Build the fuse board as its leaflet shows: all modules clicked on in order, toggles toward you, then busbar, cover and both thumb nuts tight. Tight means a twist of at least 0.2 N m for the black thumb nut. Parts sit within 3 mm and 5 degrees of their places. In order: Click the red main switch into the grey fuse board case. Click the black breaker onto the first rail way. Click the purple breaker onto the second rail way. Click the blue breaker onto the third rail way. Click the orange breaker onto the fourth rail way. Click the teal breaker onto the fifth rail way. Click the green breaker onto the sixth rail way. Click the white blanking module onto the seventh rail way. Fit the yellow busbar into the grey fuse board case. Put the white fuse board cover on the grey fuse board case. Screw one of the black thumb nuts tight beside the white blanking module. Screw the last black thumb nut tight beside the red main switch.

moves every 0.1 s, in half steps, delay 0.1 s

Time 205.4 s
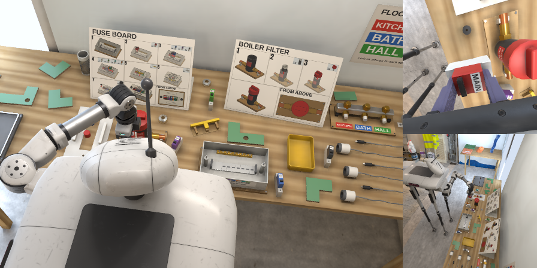C556 R455807446499600500513500599044e391748379

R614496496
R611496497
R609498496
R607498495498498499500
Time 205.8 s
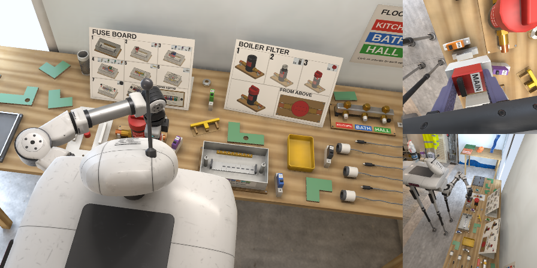C556 R478806445499600500513500599044e399743397

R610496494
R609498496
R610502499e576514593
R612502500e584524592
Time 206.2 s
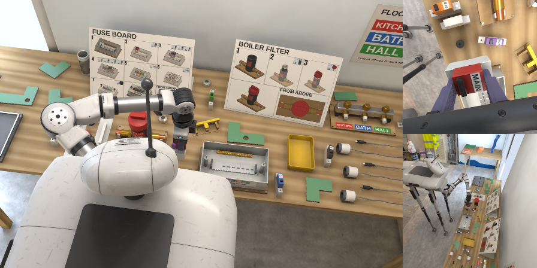C556 R501806444499600499512501599044e413739416

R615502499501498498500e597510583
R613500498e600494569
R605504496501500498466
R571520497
